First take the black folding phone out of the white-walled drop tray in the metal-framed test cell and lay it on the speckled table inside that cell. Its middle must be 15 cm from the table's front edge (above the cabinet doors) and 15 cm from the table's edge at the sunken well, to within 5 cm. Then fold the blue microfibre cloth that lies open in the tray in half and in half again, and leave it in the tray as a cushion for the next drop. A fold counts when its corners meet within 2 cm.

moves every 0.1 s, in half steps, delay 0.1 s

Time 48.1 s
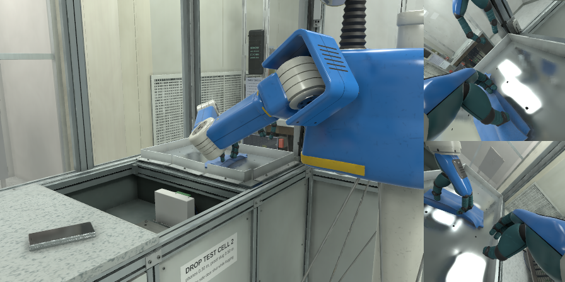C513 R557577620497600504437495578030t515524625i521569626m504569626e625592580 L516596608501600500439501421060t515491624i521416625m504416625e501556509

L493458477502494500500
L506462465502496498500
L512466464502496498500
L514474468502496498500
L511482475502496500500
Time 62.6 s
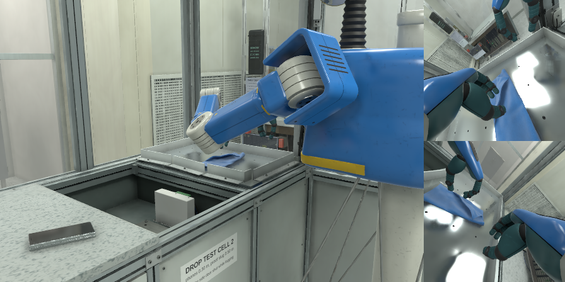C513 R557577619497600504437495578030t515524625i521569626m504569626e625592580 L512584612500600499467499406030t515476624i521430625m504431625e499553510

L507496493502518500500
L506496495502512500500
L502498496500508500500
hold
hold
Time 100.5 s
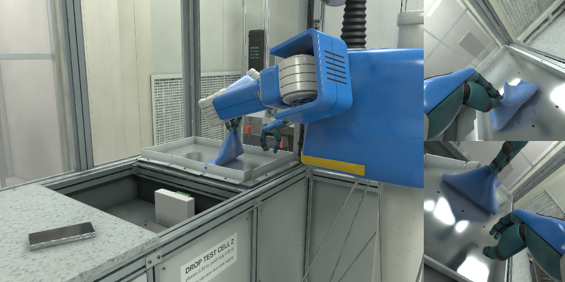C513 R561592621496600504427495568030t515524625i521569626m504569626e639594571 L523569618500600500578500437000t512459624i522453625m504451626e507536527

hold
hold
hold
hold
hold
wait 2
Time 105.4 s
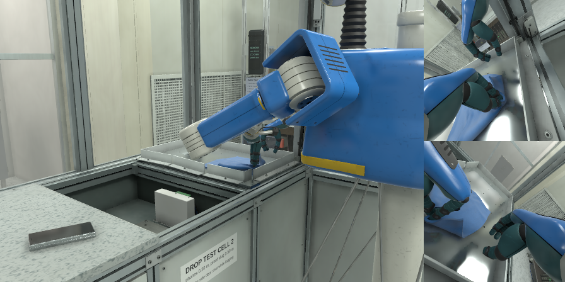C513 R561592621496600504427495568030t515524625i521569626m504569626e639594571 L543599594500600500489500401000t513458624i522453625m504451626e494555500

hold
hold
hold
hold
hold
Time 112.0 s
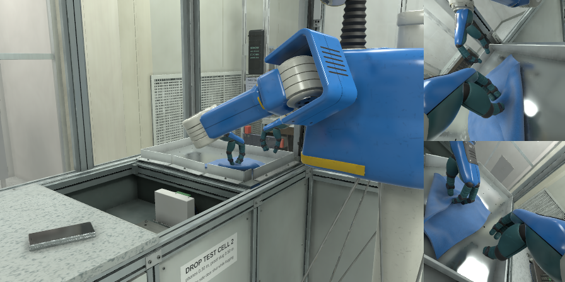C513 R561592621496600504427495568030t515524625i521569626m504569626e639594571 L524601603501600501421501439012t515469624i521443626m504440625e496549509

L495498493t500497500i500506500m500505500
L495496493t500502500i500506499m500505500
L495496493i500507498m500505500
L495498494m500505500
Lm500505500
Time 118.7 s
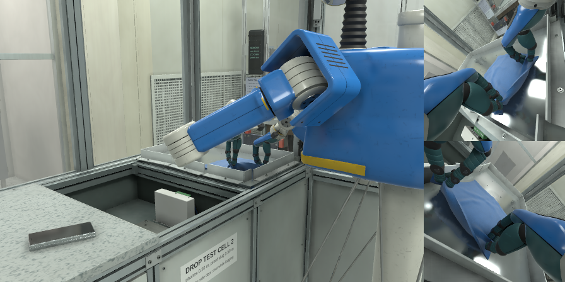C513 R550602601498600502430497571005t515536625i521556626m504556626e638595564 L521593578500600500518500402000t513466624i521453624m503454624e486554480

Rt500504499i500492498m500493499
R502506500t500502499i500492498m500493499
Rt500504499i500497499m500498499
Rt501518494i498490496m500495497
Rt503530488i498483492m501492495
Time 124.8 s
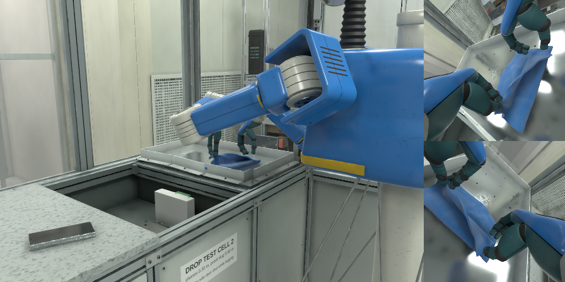C513 R539591617513598485435520574030t515524624i521569625m504570625e612588586 L504590599503599486518486403000t513466624i521453624m503454624e488545500

R534460500515502512500 L500498500
R542466501513502511500 L496502504504494502500e500498500
R544468501511502511500 L491506511508486503500
R544468501511502509500 L485514514513480505500
R542470501511504509500 L484522516515478504500
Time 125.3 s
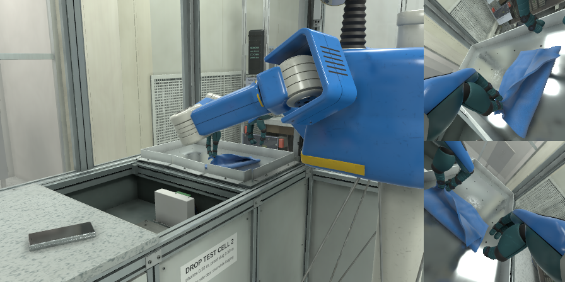C513 R549582618502600497435504576030t515524624i521569625m504570625e622589585 L502592601502600491527491404000t513466624i521453624m503454624e489546500

R538472502511504507500 L484524516512480503500
R530478501509502505500 L487522512508486503500
R524482499507500505500 L491518509508490503500
R518486500504500504500 L494514505506492503500
R510490499 L498508500
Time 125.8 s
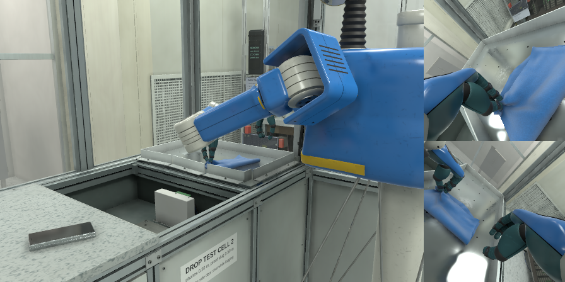C513 R556577619497600504437495577030t515524624i521569625m504570625e627590584 L499598605500600499538499408000t512466624i521453624m503454624e491550500

hold
hold
hold
L500496498t506468486i498517491m502507496
Lt504485494i500501498m501495499
Lt503505499i500482501m500480501
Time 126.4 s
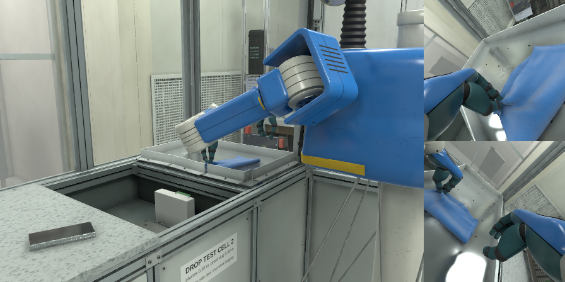C513 R557577620497600504437495577030t515524624i521569625m504570625e628590584 L499599605499600500539500408000t512465624i521452625m502452625e492551500

Lt503514500i500477501m501476502
Lt503517501i499478500m502481500
Lt501511501i500488500m501491500
Lt500503501i500496500
hold
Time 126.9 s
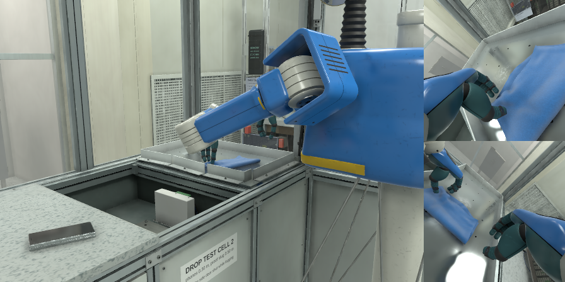C513 R557577620497600504437495577030t515524624i521569625m504570625e628590584 L499599605499600500539500408037t515479625i521427625m504427625e492551500

Li500501500
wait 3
L502488498500504500500
L500474500500510500500
L502462500502518498500
L508454497502526498500
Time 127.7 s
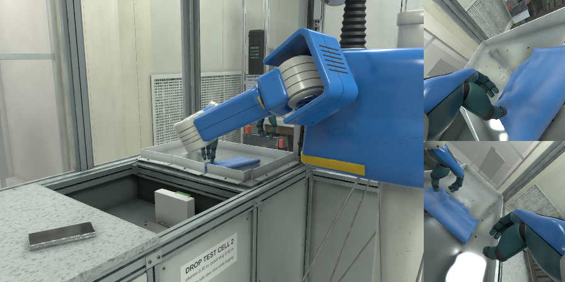C513 R557577620497600504437495577030t515524624i521569625m504570625e628590584 L499595605500600500533500406036t515479625i521428625m504427626e490549500

L511460493500532500500
L511476493500536500500
L511488493502538498500
L509492491502536498500
L511494489500536500500
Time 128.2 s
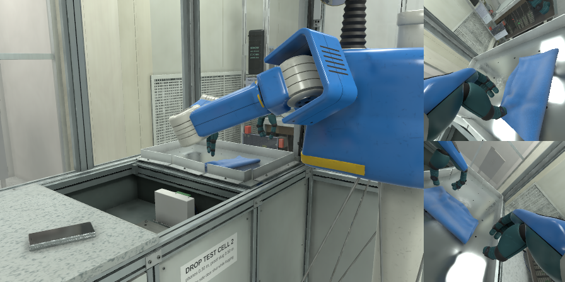C513 R557577620497600504437495577030t515524624i521569625m504570625e628590584 L501589604501600501505501400036t515479625i521428625m504427626e488545498

L515494488500538500500
L515494488502538500500
L515492488502538500500
L515494488500536498500
L513494488500536498500
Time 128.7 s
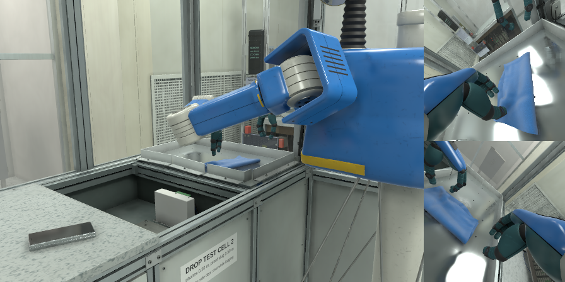C513 R557577620497600504437495577030t515524624i521569625m504570625e628590584 L505588602501600502471502404036t515479625i521428625m504427626e486544497

R502498498 L513494490500536500500e501492508
L515494490500538500500
L515492488502538500500
L515494488502536500500
L515494488500536500500
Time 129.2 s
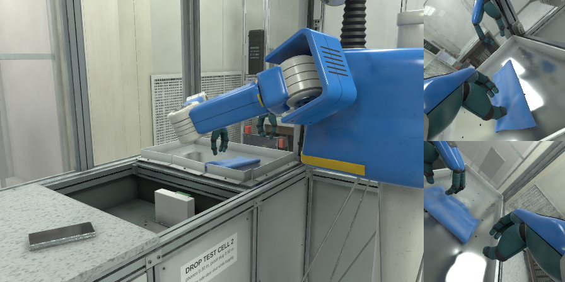C513 R557577620497600504437495577030t515524624i521569625m504570625e628590584 L508587599502600502441503419036t515479625i521428625m504427626e487543499

L515494490500536500500
L513494490500532500500
L511496491500528500500
L507494493500520500500
L504496496
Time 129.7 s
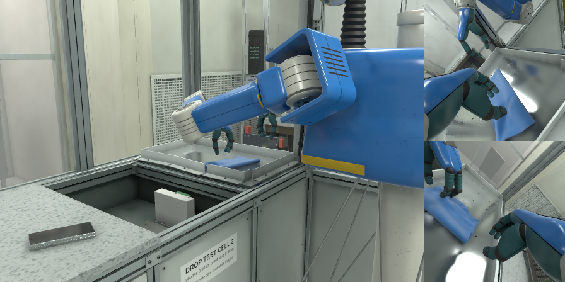C513 R557577620497600504437495577030t515524624i521569625m504570625e628590584 L511587597502600502421503439036t515479625i521428625m504427626e489543503

hold
hold
hold
L486510502t500502500i500498500m500498500
L473524507
L469534508500498500500
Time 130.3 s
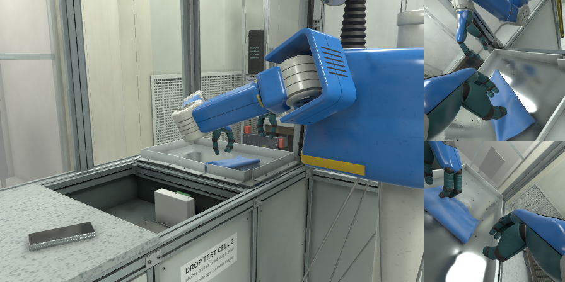C513 R557577619497600504437495577030t515524624i521569625m504570625e628590584 L511588598502600502419503441037t515479625i521427625m504427626e490543504

L473538507
L484536502
L494530499
L500524498
L500518498
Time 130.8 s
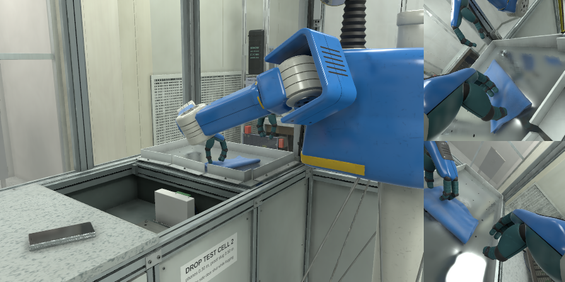C513 R557577620497600504437495577030t515524624i521569625m504570625e628590584 L505598599502600501420503440040t515481625i521426625m504425626e493546506

L500510498
hold
hold
hold
L500498498t500493500i500505500m500506500
L502502498
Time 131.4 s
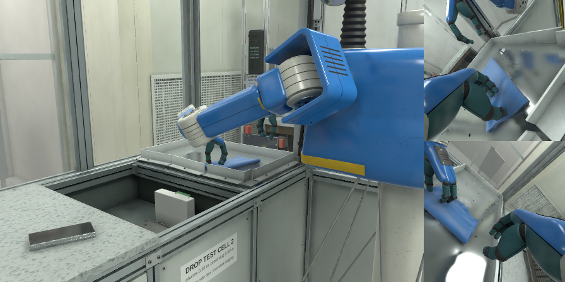C513 R557577619497600504437495577030t515524624i521569625m504570625e628590584 L505600599502600501420503440040t515480625i521426625m504426626e493547506

L502504498t500493500i500505500m500506500
L502506498t500494500i500505500m500506500
L500506498t500494500i500505500m500506500
Lt500494500i500505500m500506500
Lt500494500i500505500m500506500
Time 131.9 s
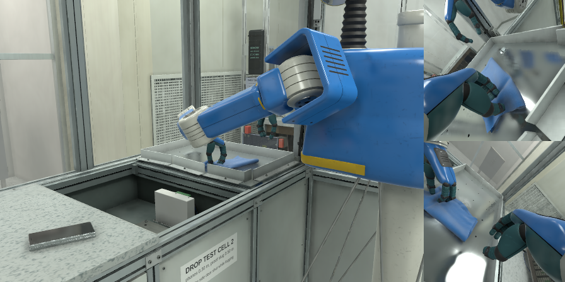C513 R557577619497600504437495577030t515524624i521569625m504570625e628590584 L505601600502600502420503440019t515470625i521435625m504436626e494547507

L500506496t500494500i500505500m500506500
Lt500493499i500505500m500506499
Lt500492499i500506500m500507499
Lt500497499i500506500
Li500507499m500502499
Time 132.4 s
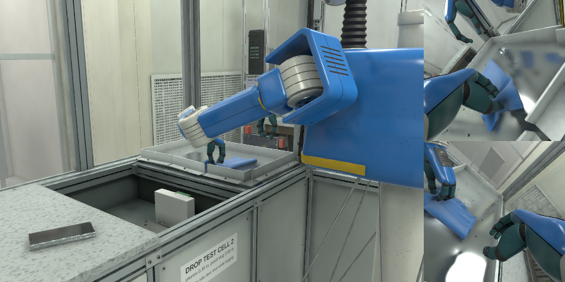C513 R557577619497600504437495577030t515524624i521569625m504570625e628590584 L505601600502600502420503440008t515466625i521442626m504443626e494547506

Li500508499
Li500507499
Lt500491498i500505498m501503499
L500506496t502478492i499513494m501507497
Lt503467485i498520490m501511495
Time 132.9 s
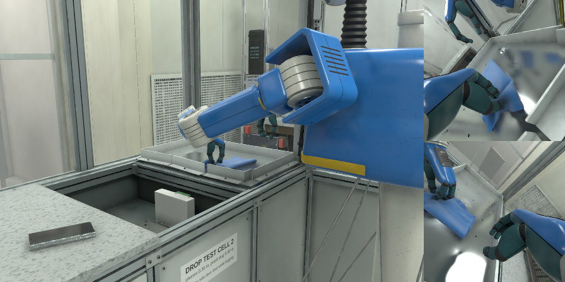C513 R557577619497600504437495577030t515524624i521569625m504570625e628590584 L505601600502600502420503440006t516465625i521445626m504444625e494548507

Lt504465483i498523489m500511495
hold
hold
Lt504466483m501510495
Lt504465483
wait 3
L506484503498500500500
L513460509496500502500
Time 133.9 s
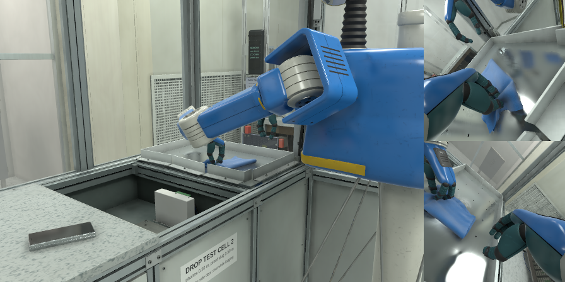C513 R557577619497600504437495577030t515524624i521569625m504570625e628590584 L505600600502600501420502440003t515464624i521446626m503446624e494547507

L529436523493500511500i498523488m502510495
L544430533488500517500
L557448542483498524500
L559478544479494527500i497522489
L555502542477494529500
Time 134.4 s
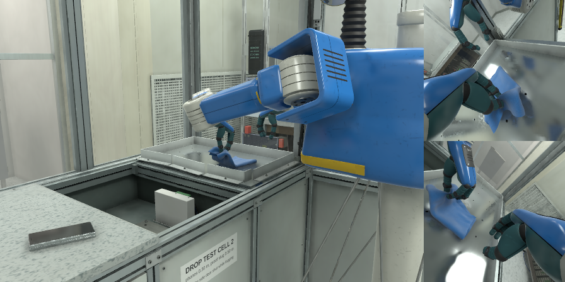C513 R557577619497600504437495577030t515524624i521569625m504570625e628590584 L514589607488599491422485440003t516464625i522447625m504446624e496538516

L544518535479492527500i497522489
L533528524486494520500
L526532519489496513500
L517530512493498511500
L513524507497498508500e535496522
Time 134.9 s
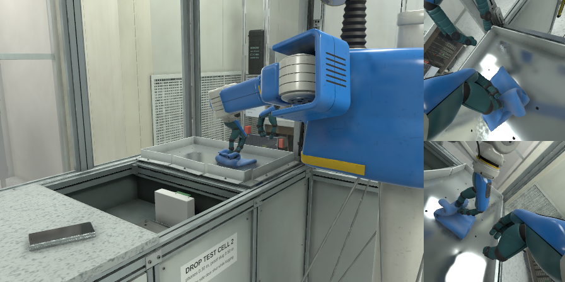C513 R557577620497600504437495577030t515524624i521569625m504570625e628590584 L523596615471592474430461440003t515465625i521447625m504447624e516532534

L506512501e517496512
L502502498500500500500e509496507
L502498496
hold
hold
